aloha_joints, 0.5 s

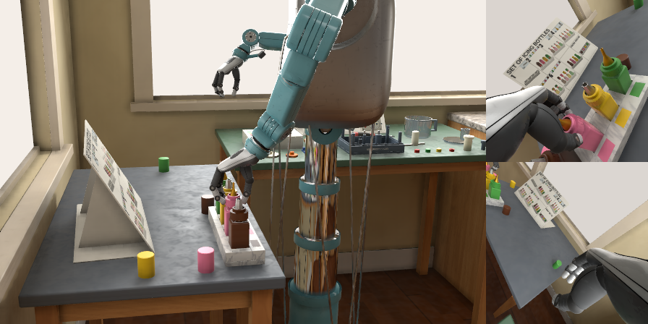R joints -37 52 36 114 80 -63 -34, 299 -449 278, 0 0 -100, 87 50 0, 35, tips 16 22 125, 21 72 126, 4 72 125. L joints 54 74 -123 119 -23 -43 109, 262 333 128, 0 1 -100, -99 13 0, 34, tips 16 -19 124, 21 -68 125, 3 -69 125. Torso joints 574. Base. Camera 233 1664 588, 0 -96 -26, -100 -1 1
[0.943, 1.297, -2.141, 2.079, -0.406, -0.749, 1.903, 0.36, 0.016, -0.019, 0.124, 0.021, -0.068, 0.125, 0.003, -0.069, 0.125, -0.650, 0.911, 0.622, 1.993, 1.398, -1.091, -0.594, 0.36, 0.016, 0.022, 0.125, 0.021, 0.072, 0.126, 0.004, 0.072, 0.125, 0.574, 0.000, 0.000, 0.000]

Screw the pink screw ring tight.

[1.020, 1.318, -2.028, 1.777, -0.739, 0.273, 1.428, 0.20, 0.017, -0.046, 0.117, 0.020, -0.050, 0.119, 0.004, -0.060, 0.122, -0.650, 0.911, 0.622, 1.993, 1.397, -1.091, -0.594, 0.37, 0.016, 0.021, 0.124, 0.021, 0.072, 0.126, 0.004, 0.072, 0.125, 0.574, 0.000, 0.000, 0.000]
